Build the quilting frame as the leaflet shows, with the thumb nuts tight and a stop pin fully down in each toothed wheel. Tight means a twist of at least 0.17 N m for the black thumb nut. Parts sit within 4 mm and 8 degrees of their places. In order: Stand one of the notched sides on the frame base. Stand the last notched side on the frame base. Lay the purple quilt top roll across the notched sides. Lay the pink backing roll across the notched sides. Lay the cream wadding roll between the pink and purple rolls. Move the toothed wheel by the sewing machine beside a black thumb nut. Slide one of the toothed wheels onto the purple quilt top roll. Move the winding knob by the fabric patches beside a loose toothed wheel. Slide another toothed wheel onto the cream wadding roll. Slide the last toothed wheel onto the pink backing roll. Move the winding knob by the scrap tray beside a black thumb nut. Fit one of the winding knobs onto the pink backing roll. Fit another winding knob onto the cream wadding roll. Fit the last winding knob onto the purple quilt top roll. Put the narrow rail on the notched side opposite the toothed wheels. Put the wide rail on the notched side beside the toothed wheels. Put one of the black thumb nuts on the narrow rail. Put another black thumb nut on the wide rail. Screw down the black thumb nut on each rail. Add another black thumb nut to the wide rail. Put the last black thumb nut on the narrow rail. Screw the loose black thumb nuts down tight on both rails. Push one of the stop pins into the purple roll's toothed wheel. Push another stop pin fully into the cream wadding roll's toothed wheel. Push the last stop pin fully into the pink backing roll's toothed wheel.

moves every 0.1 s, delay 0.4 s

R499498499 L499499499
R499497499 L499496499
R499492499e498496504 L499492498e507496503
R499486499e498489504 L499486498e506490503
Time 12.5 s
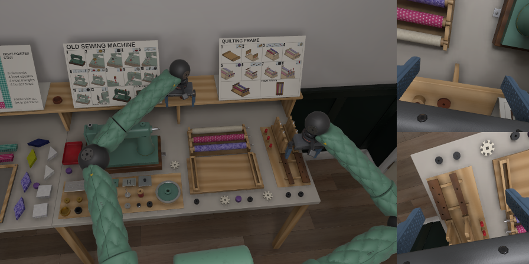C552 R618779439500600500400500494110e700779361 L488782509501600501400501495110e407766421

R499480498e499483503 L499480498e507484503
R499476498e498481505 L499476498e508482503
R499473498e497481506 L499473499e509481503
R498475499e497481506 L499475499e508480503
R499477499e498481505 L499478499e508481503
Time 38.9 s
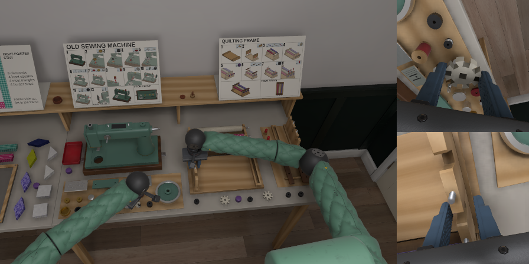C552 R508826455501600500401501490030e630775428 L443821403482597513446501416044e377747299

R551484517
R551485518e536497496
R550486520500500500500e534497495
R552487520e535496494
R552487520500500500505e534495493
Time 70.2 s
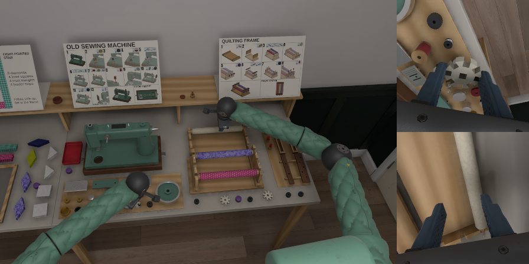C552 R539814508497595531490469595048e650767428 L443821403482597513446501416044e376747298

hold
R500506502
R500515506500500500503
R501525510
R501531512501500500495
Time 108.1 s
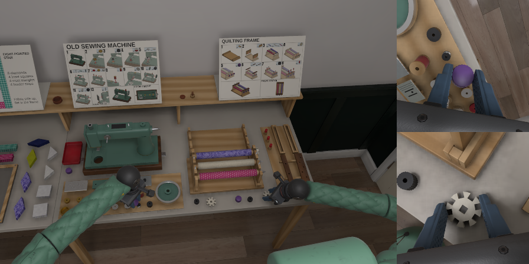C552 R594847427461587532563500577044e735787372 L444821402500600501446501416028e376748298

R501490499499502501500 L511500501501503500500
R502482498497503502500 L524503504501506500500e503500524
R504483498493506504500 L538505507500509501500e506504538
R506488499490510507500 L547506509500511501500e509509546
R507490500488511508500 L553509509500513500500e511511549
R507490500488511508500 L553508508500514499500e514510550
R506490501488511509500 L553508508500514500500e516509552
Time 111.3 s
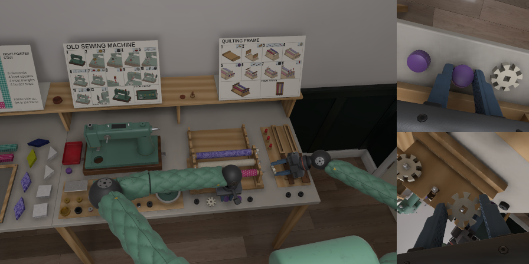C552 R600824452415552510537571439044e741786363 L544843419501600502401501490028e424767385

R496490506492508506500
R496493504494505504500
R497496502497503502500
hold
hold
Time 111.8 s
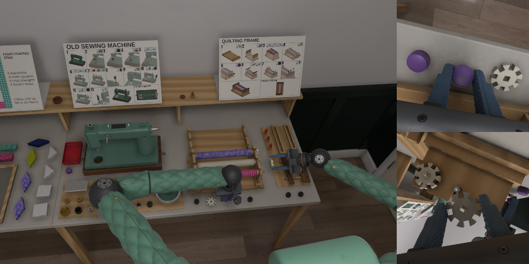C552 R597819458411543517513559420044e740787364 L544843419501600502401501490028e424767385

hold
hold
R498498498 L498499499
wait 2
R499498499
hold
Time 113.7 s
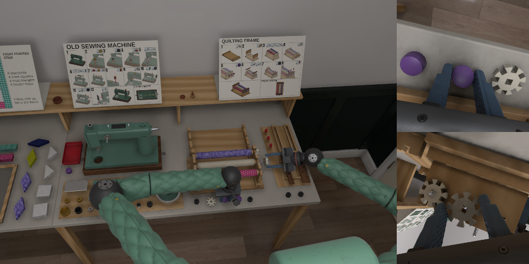C552 R593825464411542518509554417044e735792369 L543847419500600502400500490040e425769384

R492498497
R493499498
R494500499
R495498499
R496496498
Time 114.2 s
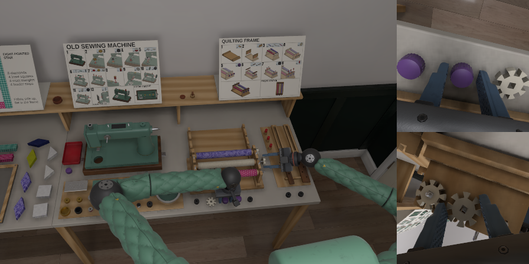C552 R590826464411542518509554417044e734792370 L543848419501600501401501490039e425770384

R497496497
R498497497
R498498497
R497500498
R496500499
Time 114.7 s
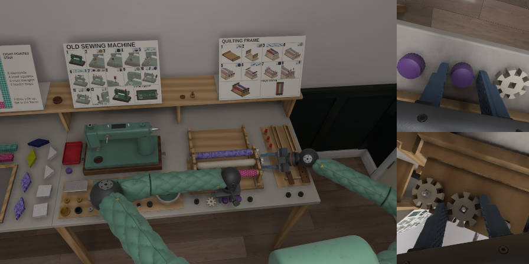C552 R587825464411542518509554416044e733793372 L543848420501600501401501490039e425770384

R496499500
hold
R499498500
hold
hold
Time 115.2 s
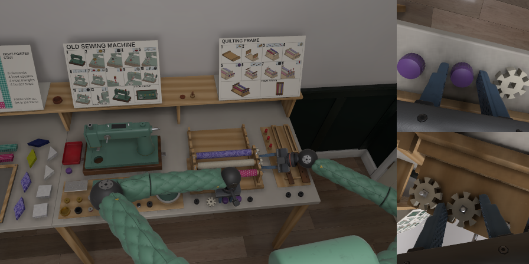C552 R586826463411542518509554417044e732793372 L543848420501600501401501490039e425770384

R497498498
R495498498500500500514
R496498499500500500506
R498498499
hold
hold
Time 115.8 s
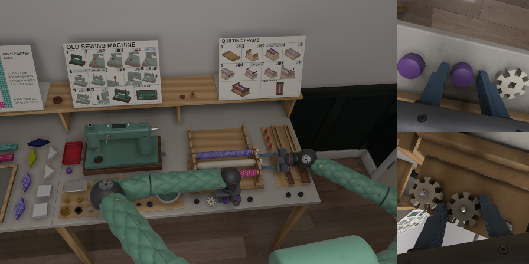C552 R586826463411542518509554416044e732793373 L543848420501600501401501490039e425770384

hold
R509499500 L500489499
R519498500500500499500 L498479499500499500500
R523491492501499494500 L487475497501495500500
R519482483503498488500 L473477494500490500500
R509476475504498484500 L461480492500485499500
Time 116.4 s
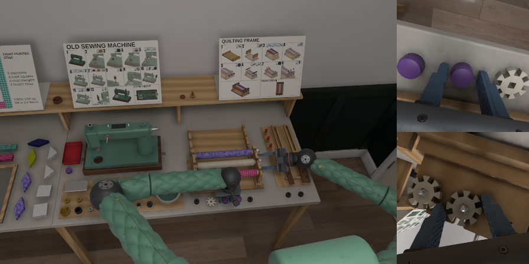C552 R585825463411542518509554416050e732793373 L543848420501600501401501490039e425770384

R500476470504498482504 L455483492500482499500
R492480469503498481500 L453485492500481500500e468490467
R487485470503498481503 L453485492500482501504e469488466
R480488470504497481500 L452485492500481500500e471490463
R475490471504497481500 L452486492500481500500e471490461
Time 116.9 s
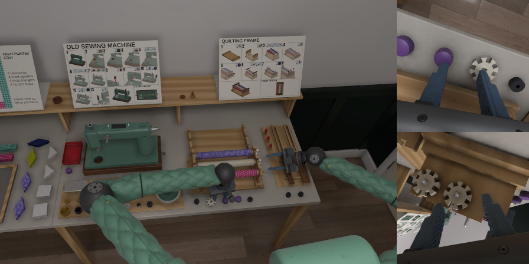C552 R594821459416551518516555418050e739782370 L536838418501600502402501480039e416765377

R470493472504498481500 L453486491500482500500
R467497473504498481503 L453485490500482500500
R463500474504498481500e453500549 L453486490499481500500
R461502475503498482504e445498551 L455486492500482500500
R459505476504498482500e437499551 L455486494500482501500
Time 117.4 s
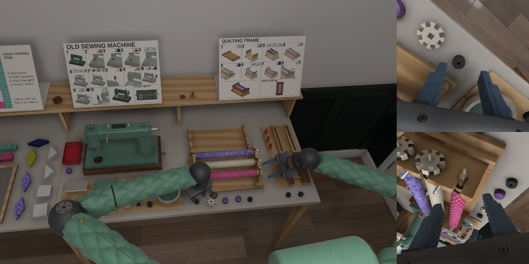C552 R586813442440577520540551424053e735773379 L509830414500600502417502444043e398758356

R458509477504498481500e430500550 L455486494500481501500
R458511479504498481500e424498547 L455485492500481500500
R457513481504498481503e420499542 L454485490500481500500
R458516483504498482500e419501534 L454485490500482500500
R459519485504498482500e417501528 L455486492500482501500
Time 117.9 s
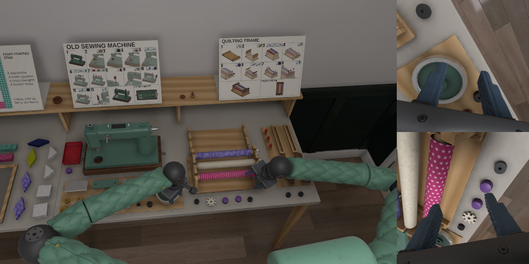C552 R566814428468592525558540429058e709772404 L484823409500600502441502420043e385753332

R461520488504498482500e418500522 L458486492500482501500
R462521491504498481500e419500517 L460485492500483500500
R466523495504498482500e425493512 L469488493500487500500
R471522498503498484500e432477510 L480491495500492501500
R480517501503499487500e445469508 L491494497500496501500
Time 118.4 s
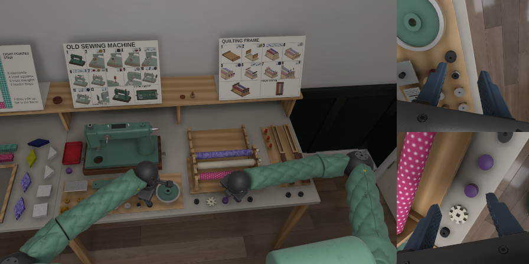C552 R545822419497595531570524433061e668771424 L461817406500600502468502405043e378748309

R489511501502499491500e460473504
R497505500e479485501
hold
hold
R500498499
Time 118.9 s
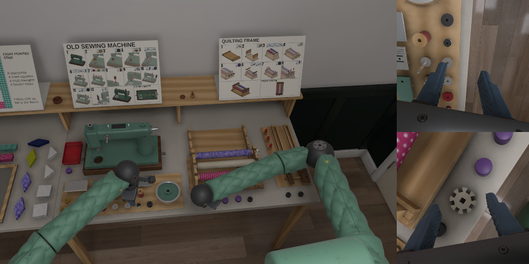C552 R525835417528588538578503437061e630763430 L444812402499600502492501400043e376746297

L500499499
hold
hold
hold
R502499500 L503498500
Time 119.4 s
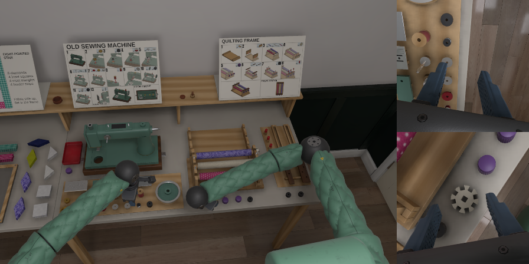C552 R524837417531587539578500437061e625758431 L444811402498600502492501400043e376746297

R503499500 L503497500
hold
L502498499
hold
hold
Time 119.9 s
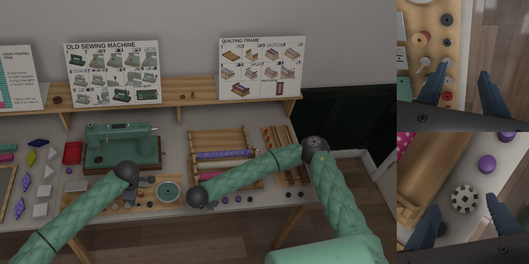C552 R524837417531587539578500437061e626758431 L445811403498600502492501400043e376746297

R502505501501500500497
R503512503501500499495
R504516504500500499505
R505515504
R505512504
R504508504
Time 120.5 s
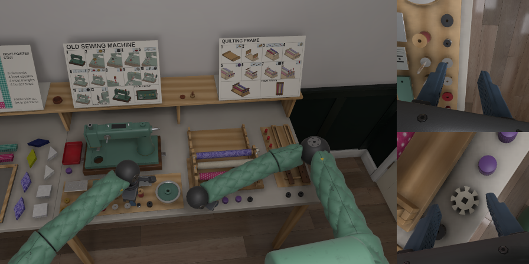C552 R525838417531587539578501437061e626759431 L445811403498600502492501400043e376746297

R503504502
hold
hold
R501499499500500500460
R501499499500500500460
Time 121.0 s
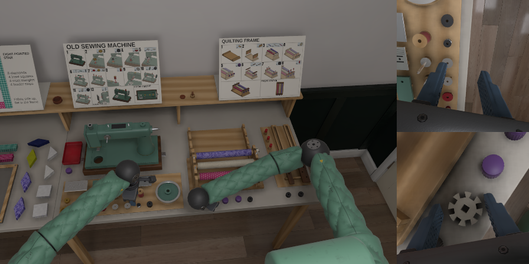C552 R527846420532586539578500437056e627763430 L445811403498600501492501400043e376746297

R501499500500500500460
R501498500500500500460
R501498499500500500490
R501498499500500501490
R500499499500500501490
hold
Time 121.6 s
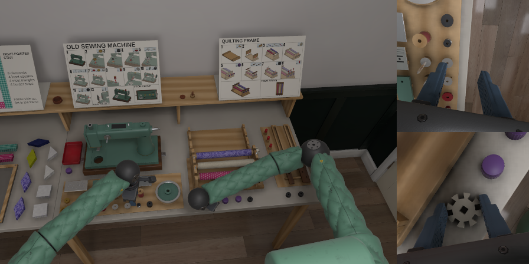C552 R527846420532586539578500438044e627763430 L445811403498600502492501400043e376746297

hold
hold
hold
R503488500500500501500 L492502502500502500500
R505479501500500504500 L482505506501505501500
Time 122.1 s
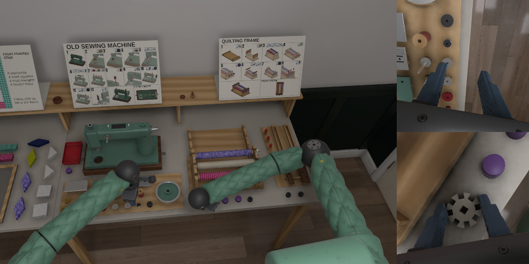C552 R527846420531587539578500437044e628763430 L445811403498600501492501400043e376746297

R510477501498501510500 L470508512501509502500
R515479500497502514500 L461508516501512503505
R519480500497502517500e550500496 L455506517502513503500
R522481499496502518500e556502493 L450505517502514503503
R525482498496501518500e560506489 L448503516502514503500
R527484498496501518500e563508485 L449501517502513503500
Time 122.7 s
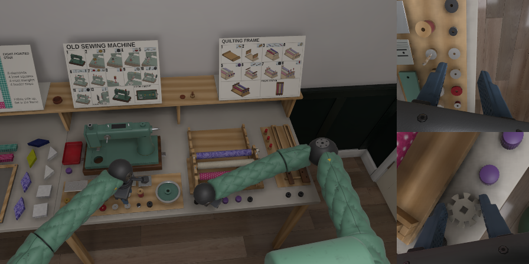C552 R529839421523590537577507437044e635761431 L435815406497600502483502402043e376746296

R531486499496502519500e567510479 L449500518502513503500
R533488499496502518500e568510475 L451500520502513503500
R536489499497502518500e570512469 L449501523502513503500
R535490499497502518500e567511465 L450502524502513503503
R536492501496502518500e566510460 L452504525502514503500
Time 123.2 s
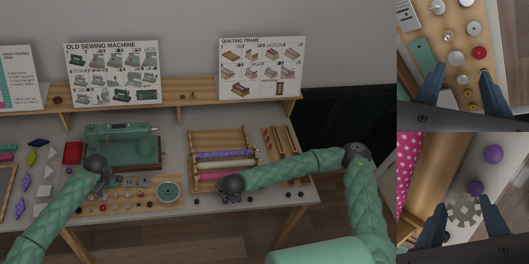C552 R542829421493595530570526433044e667762426 L407817416494600507459503409046e376746292

R537493503496501518500e563507456 L454507526502514503504
R539493504496501519500e562504451 L456509528502514503500
R540491505497502519500 L460511529503514504500
R540493508496502518500 L464516532503513504500
R538494511496501518500 L468520535502513503500
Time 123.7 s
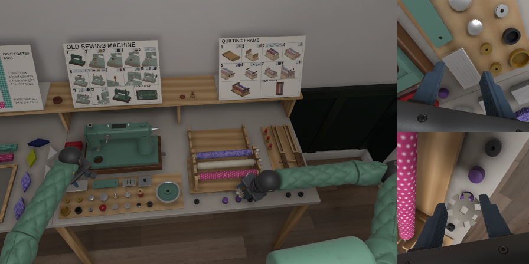C552 R561824421463590525555542428044e704766408 L380820428492599511437504423050e376747297

R536495515496501519500e538494455 L472525537502513503500e511511546
R534495517496502519500e530492461 L478526534502511503500e512511544
R530494520496502518500 L486521527502508503500
R527494524497502518500 L494515518501505502500
R522496527497502518500 L498506509501503501500
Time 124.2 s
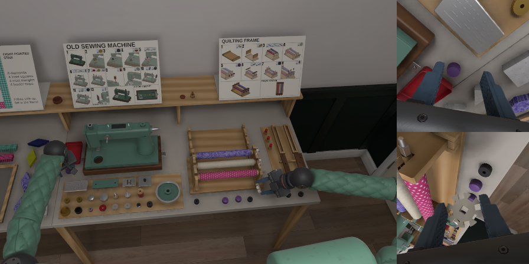C552 R581821426436574520537553424044e735767381 L359829445491598517419502441050e379751311

R519497528497502517500
R514497523498502513500
R509497515499501509500
R505497507
hold
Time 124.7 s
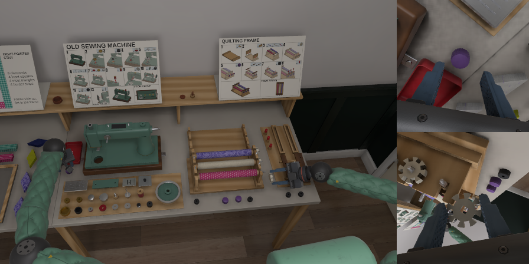C552 R596819439416551518516556419044e747765363 L353838456490598519413501451050e383755325

hold
hold
hold
hold
hold
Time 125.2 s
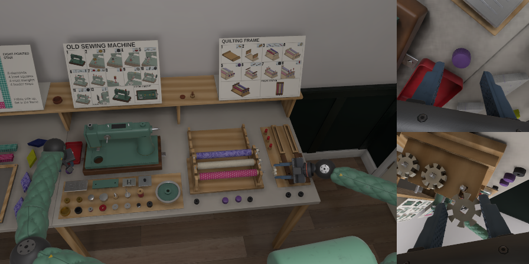C552 R599818445411541519509556418044e748771360 L353838456490598520413501451050e383755325

R500499499
hold
R500499499 L500497499
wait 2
R501499499
R500502501 L503501499500500500495
R498507503499500500500 L505508500
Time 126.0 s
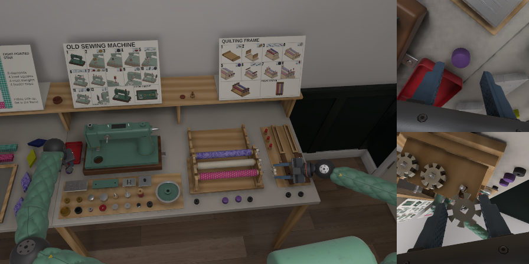C552 R599818445411542518509556418044e748771360 L353838456490598520413501451050e383755325

R495511506 L506513500500500500492
R494512507499500500500 L504516500
R495511507499500500500 L502514500
R495510506499500500500 L502511500
R496507503 L501506500
R496502500 L500502499
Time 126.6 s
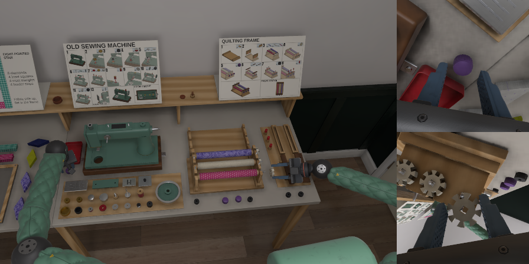C552 R597822447411542518509555417044e746773362 L354843456490598520413501451042e383756326

R495499498 L500499499500500500460
R494498498 L501498499500500500460
R494498499 L501498499500500500460
R494497499
R495498499 L501498499500500501490
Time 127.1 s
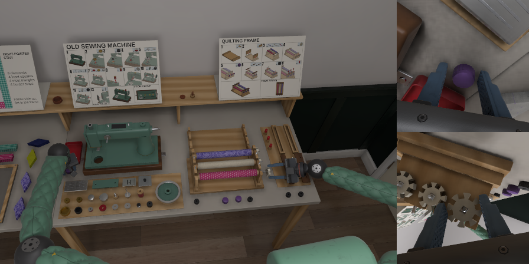C552 R594826449411542517509554416044e743776366 L354848456490598520413501451042e384758327

R495500499 L501498499500500501490
R497500499 L501498499500500500490
R498498499
R499497499
R499497498
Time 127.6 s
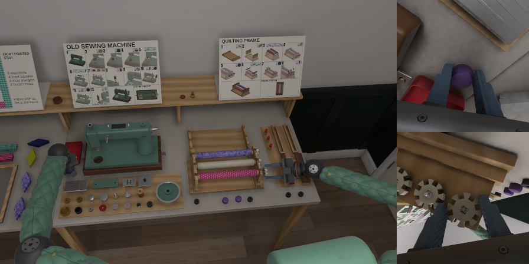C552 R591826449411542517509554416044e742776368 L354848456490598519413501451029e384758327

R499497497
R499499498
R499499499
R498499499
R498498500
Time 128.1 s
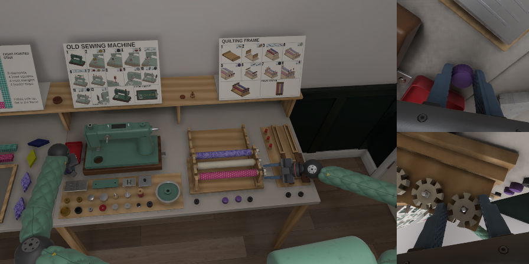C552 R589826449411542517509554416044e741776369 L354848456490598519413501451029e384758327

R499498500
hold
hold
R499499498
R497499498500500500514
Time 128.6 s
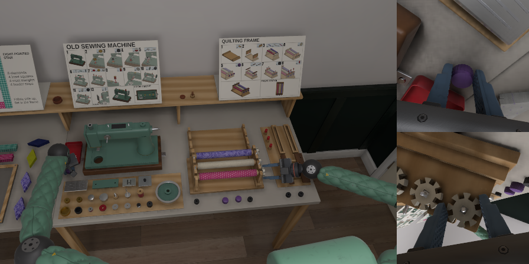C552 R588826449411542517509554416044e740776370 L354848456490598519413501451029e384758327

R498499498500500500506
R500499499
hold
hold
hold
hold
